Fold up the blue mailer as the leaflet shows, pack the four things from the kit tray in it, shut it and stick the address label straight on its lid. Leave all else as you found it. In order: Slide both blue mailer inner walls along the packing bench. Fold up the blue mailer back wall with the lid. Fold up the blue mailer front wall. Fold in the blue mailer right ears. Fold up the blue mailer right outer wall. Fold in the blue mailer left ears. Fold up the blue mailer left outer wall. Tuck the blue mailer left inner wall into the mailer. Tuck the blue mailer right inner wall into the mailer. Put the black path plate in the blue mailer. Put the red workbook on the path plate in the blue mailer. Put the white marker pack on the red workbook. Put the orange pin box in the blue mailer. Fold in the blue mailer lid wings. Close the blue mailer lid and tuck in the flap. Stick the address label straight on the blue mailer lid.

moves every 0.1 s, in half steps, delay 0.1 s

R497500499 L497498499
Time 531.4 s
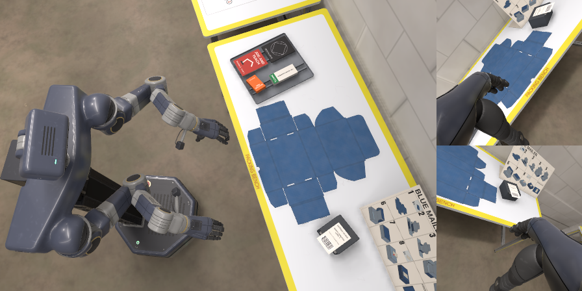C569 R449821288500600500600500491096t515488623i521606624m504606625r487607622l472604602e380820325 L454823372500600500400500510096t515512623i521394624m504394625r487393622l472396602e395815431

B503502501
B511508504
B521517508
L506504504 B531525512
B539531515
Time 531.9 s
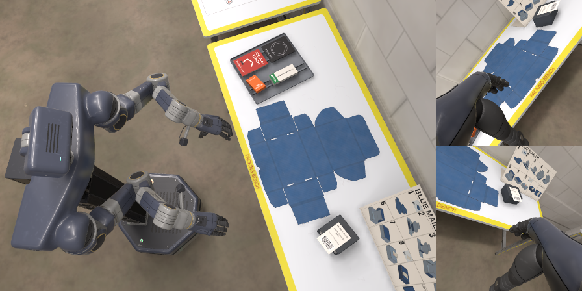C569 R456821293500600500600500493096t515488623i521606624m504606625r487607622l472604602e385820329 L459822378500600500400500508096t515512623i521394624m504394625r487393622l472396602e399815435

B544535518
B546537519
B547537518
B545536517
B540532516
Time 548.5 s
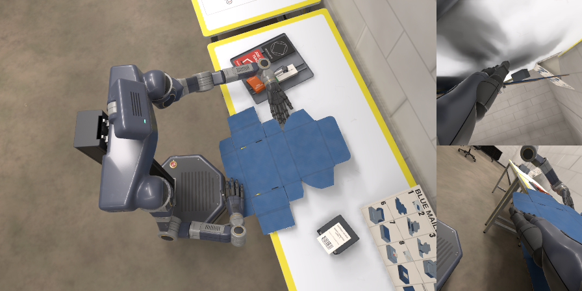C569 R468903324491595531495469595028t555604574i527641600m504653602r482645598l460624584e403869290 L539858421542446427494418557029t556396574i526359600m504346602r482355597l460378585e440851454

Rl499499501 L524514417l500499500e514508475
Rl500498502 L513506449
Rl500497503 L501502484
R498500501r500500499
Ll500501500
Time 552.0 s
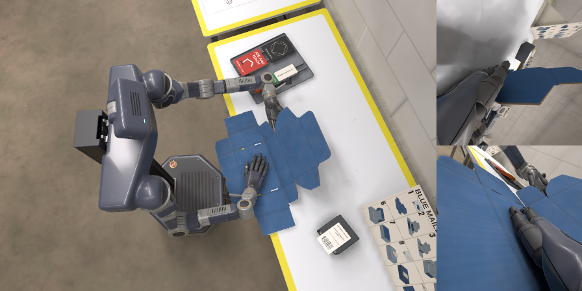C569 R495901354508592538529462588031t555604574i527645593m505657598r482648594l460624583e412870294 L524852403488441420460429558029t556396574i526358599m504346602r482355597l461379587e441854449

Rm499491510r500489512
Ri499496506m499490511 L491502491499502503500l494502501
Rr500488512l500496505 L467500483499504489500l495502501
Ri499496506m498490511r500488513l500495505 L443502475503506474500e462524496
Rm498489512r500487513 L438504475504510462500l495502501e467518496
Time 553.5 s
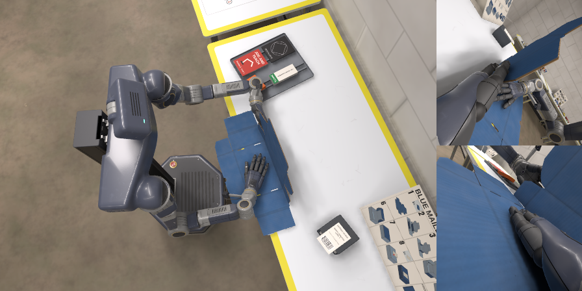C569 R495900354508592539528461587030t555604574i526643597m504654601r482645597l460622586e412870294 L493863396440503420421484559030t556396574i527357597m504346602r482355597l458376584e427862446

Rl501498503 L465534488521508456500t499500500l498504504
Rl501498502 L469536491521508456500t500500501l499504504
L474536493520508459500l499505505
Rm498487513r501486513l500498502 L481526494514506475500l499503503
L489514496506504495500t499500501
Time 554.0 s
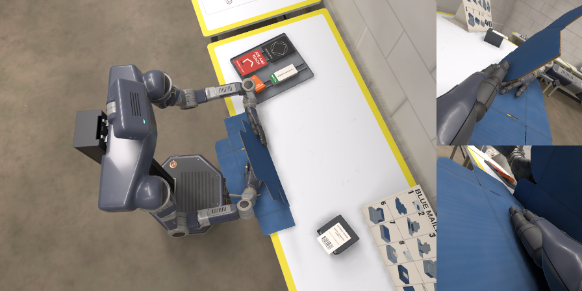C569 R495900354508592539528460587030t555604574i527643597m505654601r482646597l460622586e412870294 L486872394446542427423509563029t556396574i527357597m504346602r482355597l459379587e419866442

Ll499502501
Ll499502501
Rm498486513 L494508496504502503500t500501501l499502501
Rl500498502 L487518495512502488500t501501501l499502500
R495528494 L478528495522502472500t499500500l499501499e469510486
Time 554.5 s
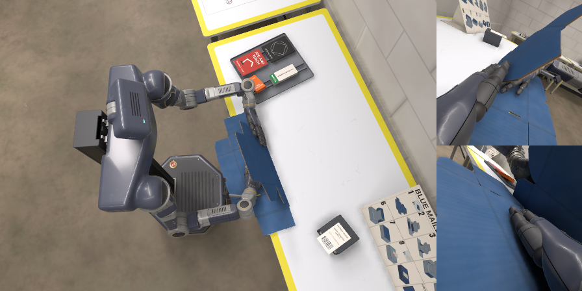C569 R495900354508592539528460587030t555604574i527643597m505654601r482645597l460622586e412870294 L485873394447547429424510564030t556396574i527357597m504346602r482355597l460379588e419866442

Rr501485514 L478530495525504465500l499500498
Rm498486513 L483530497524508463500l500499497
Rl500499501 L488534499526510463500l500498496
Ri499497504 L491534500525510465500t499500501l501497494
Rm498486513 L494522501514506480500t499500500l501496493
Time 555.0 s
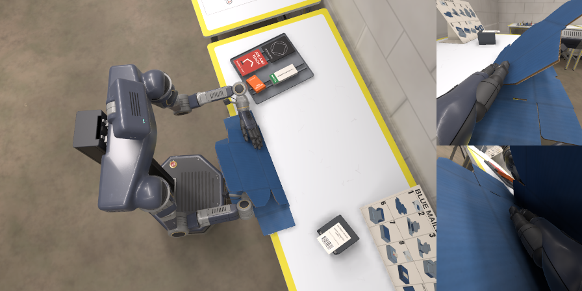C569 R494900354508592539528460587029t555604574i527643597m505653602r482645597l460622586e412870294 L482882395467577445433522571030t555396574i527355595m504346601r482355597l459379588e411869437

Lm500501501l500498496
Ri499497503l500499501 Ll500501501
Ri499496504m498486514 Lt502501501i501504505m501502503l500500502
Ri499497503 Lt503501502m501503504l500501502
Li501505506m501502503
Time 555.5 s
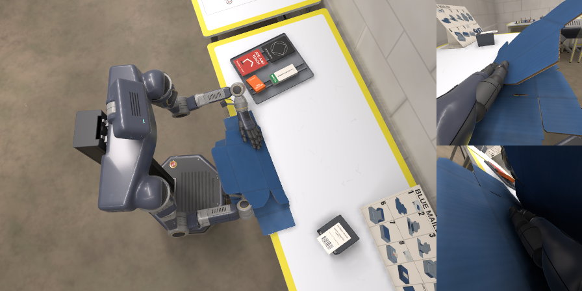C569 R494900354508592539528460587029t555604574i527643597m504654602r482645597l460622586e412870294 L482884395471580448435524572031t555396573i527354593m504344600r482355597l460376584e409870434

L498504496500502504500t500501502m500502502
Rm498487513 L503492496491500522500t500501502i500505506
L507476496480496541500t501501501i500506506m500503503
Rl501500500 L512470496476492550500i500505505
Ri500497503m498487512 L516468497475492553500t501500499i499503503
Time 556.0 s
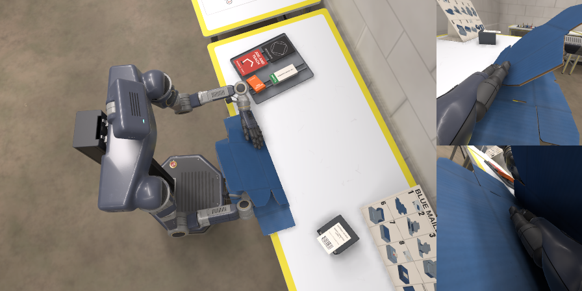C569 R494900354508592539528460587030t555604574i526643597m504654602r482645597l460622585e412870294 L483879395458567439429518568028t556397575i527359599m505349605r482355597l460377585e412868438

Rm498488512 L520468499475492553500t499499499i499498498m499500498
Rm498487512l500500501 L523468502476492552500i500496496m499499497
Rm498486513 L524468504476492552500m499499496e530486521
L528468506476492552500m499497495l500501501e529486519
Rm498485513l500497503 L537470511479492553500m499496494l500501501e535482516
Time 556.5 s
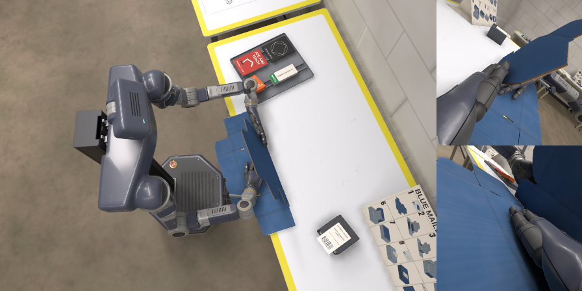C569 R494900354508592539528460587030t555604574i527643597m504654601r482645597l461623585e412870294 L488869395440524423421495561028t556396574i527357597m505349605r482355597l460377584e421865444

L548470516480494554500m500497497e542478517
L559470525482492554500m500499500l500500501
R495524494m498484514l499500499 L560474531486492545500l500500501
R491512491e513494480 L526490539499492507500
R488498490m498484515 L484508544514490471500
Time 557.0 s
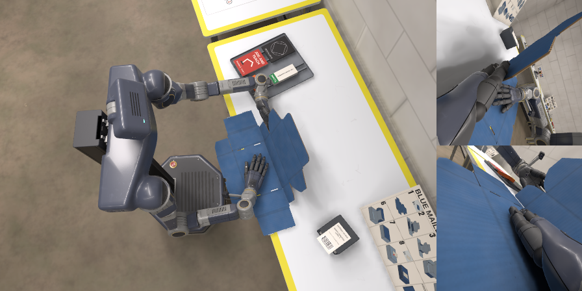C569 R494899354508592538528461588029t555604574i527643597m504653602r482645598l460622586e412870294 L502860401444485419424470558029t556396574i527357597m504346601r482355597l460377585e434858449

R485486487487498509500m499484514 L462514545522488454500
R483480488i500501499r502488510 L459514544522488449500
R482476491i500503497m500490509r502492506 L461512544523488451500
R483472493m500494505r502495503 L460510542524488455500
R483468493r500504497 L464506540526484458500e446518484
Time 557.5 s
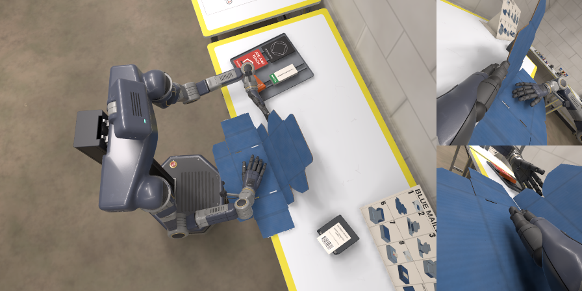C569 R491893352505594534529466589022t555604574i526643598m503639615r484631610l460622585e412870293 L493865414456525414410496544029t556396574i527357597m504346602r482355597l460377586e421862449

R483466493m501509493r499511491 L467500536530480461500
R482466495498498501500m501512490r498512490 L469494531532476466500
R481468494m501511490r499508492 L471492528532472471500
R481468494m501508492 L475490526533470472500
R482470495r500502498 L478488522532472475500
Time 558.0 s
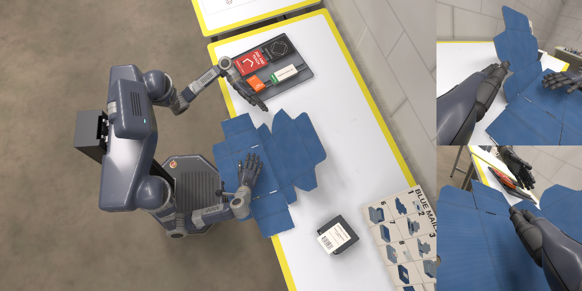C569 R487884351504595532529468590027t555604574i526643597m504650606r483644599l460622585e411870293 L486865424491560420404517524029t556396574i527357597m504346602r482355597l460377586e406869439

R489482496 L487492513519484484500
R496496497t501500500
L500500500500500500500
hold
L497500499
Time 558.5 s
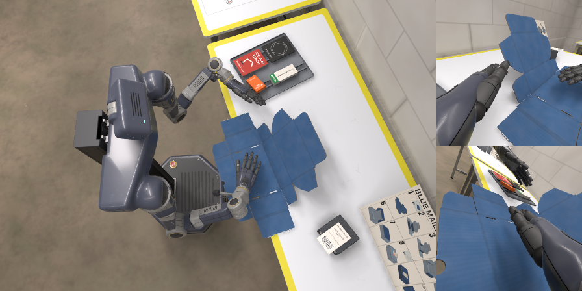C569 R485881350503595532529468590029t556604574i526643597m505653602r482645598l460622585e410870293 L485865427505569428404524516029t556396574i527357597m504346602r482355597l460377586e403871429

hold
B498498502
B494490508
B487480516
B480469523
B475461529
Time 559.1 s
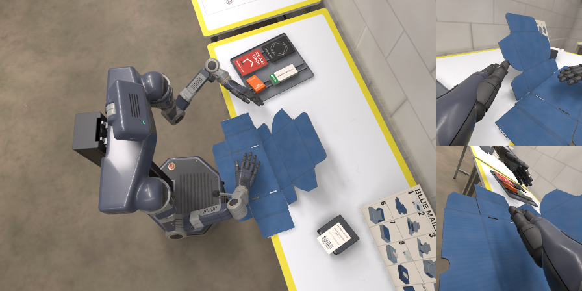C569 R483881349502595532526469591029t556604574i526643597m505653602r482645598l460622585e409870289 L481865426507569428404524514029t556396574i527357597m504346602r482355597l460377586e398871425

R495498494 B472454535
B469450538
B468447540
B468448540
B469450538
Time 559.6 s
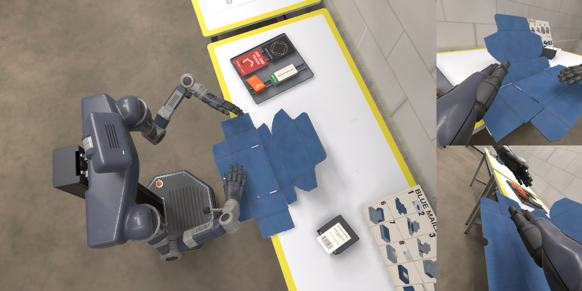C569 R469881334498595532514468594029t556604574i526643597m505653602r482645598l460622585e404870266 L457865410516569429403524501029t556396574i527357597m504346602r482355597l460377586e376871399

B472455534
B476462530
B481471523
B488480516
B494490508
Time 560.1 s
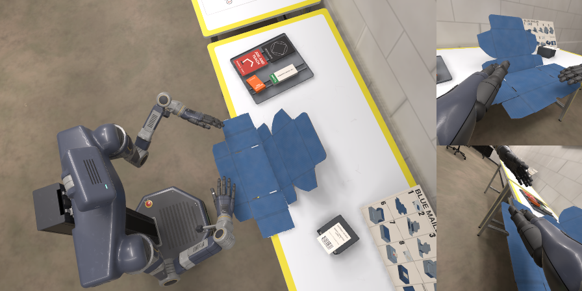C569 R458881319494594532501468595029t556604574i526643597m505653602r482645598l460622585e403870243 L436864393526569432404524488029t556396574i527357597m504346602r482355597l460377586e357871371

hold
hold
hold
hold
hold
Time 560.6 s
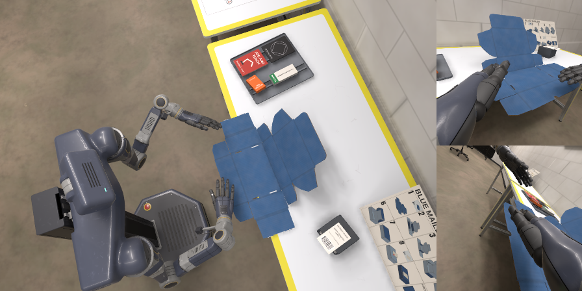C569 R458881320494595532501468595029t556604574i526643597m505653602r482645598l460622585e403870243 L436865393526569432404524487029t556396574i527357597m504346602r482355597l460377586e356871371

hold
hold
hold
hold
R499498498
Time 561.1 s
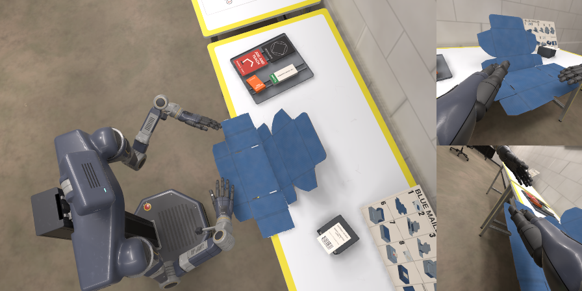C569 R458881319494595532501468595029t556604574i526643597m505653602r482645598l460622585e403870243 L435865393526569432404524487029t556396574i527357597m504346602r482355597l460377586e356871371

Re512510492 L499496498e498512510
R497498499e520520486 Le497522517
Re525524483 Le497528521
Re527524482 Le498528523
R499498498e530526483 Le497530526
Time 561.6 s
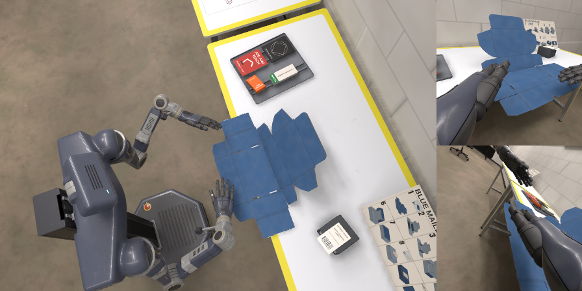C569 R458881319494595532501468595029t556604574i526643597m505653602r482645598l460622585e407874240 L436864393526569432404524487029t556396574i527357597m504346602r482355597l460377586e356875374

Re531528485 Le498530528
Re531526485 Le498530528
Re529524486 Le499528525
Re525520488 L497500499e500524522
R497500499e521516492 Le500518518
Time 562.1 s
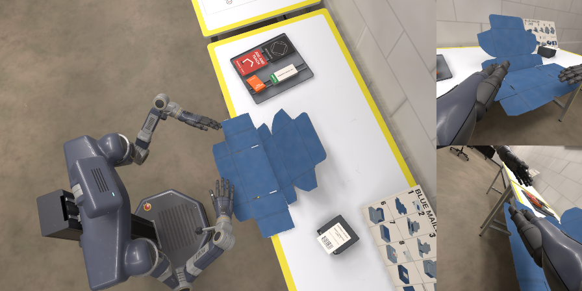C569 R458881319494595532501468595029t556604574i526643597m505653602r482645598l460622585e415881236 L435864393526569432404524487029t556396574i527357597m504346602r482355597l460377586e356883381

Re513512496
hold
hold
hold
hold
R499518476507494501500 L537496471500508518500
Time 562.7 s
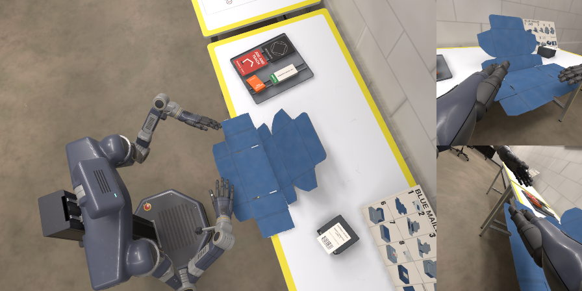C569 R458880319494595532501468595029t556604574i526643597m505653602r482645598l460622585e418884235 L435864393526569432404524487029t556396574i527357597m504346602r482355597l460377586e356886384

R498534454513490505500 L575490441500516536500
R499538449516488505500 L591488431502520539500
R498536450517486503500 L591488431502520539500
R497536448515486504500 L590488429500518540500e607424577
R497538448515488504500 L587490428500518540500e618418553
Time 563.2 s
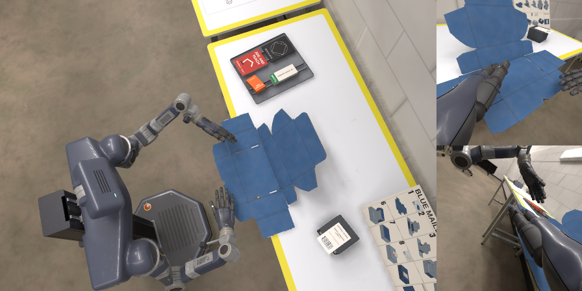C569 R457888309488590542493457590029t556604574i526643597m505653602r482645598l460622585e405888239 L452863379495572431400495502029t556396574i527357597m504346602r482355597l460377586e370874405

R497538448515488504500 L588490430500518540500
R497536448515486504500 L588490430501518538500
R498534450513486505500 L585490429501516538500
R499534453513488505500 L579490434500516536500
R498522470508492503500 L551492455500510522500
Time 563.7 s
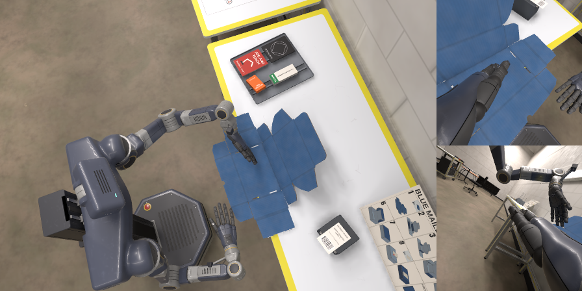C569 R457898296479582554485443581029t556604574i526643597m505653602r482645598l460622585e402888240 L475860360455563436412457520029t556396574i527357597m504346602r482355597l460377586e405851409

hold
L498498501
hold
R498500501
hold
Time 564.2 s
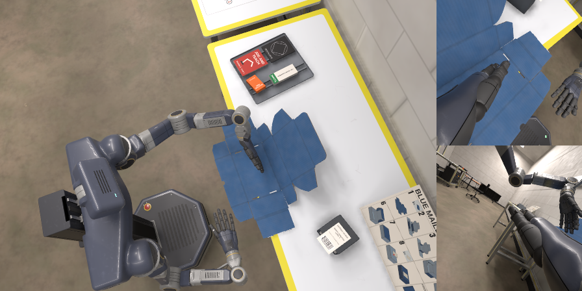C569 R456901292476580556482440578029t556604574i526643597m505653602r482645598l460622585e402888238 L482859354447558438417449523029t556396574i527357597m504346602r482355597l460377586e415844404

hold
R500502500
hold
hold
R503522519504504496500 L497530499
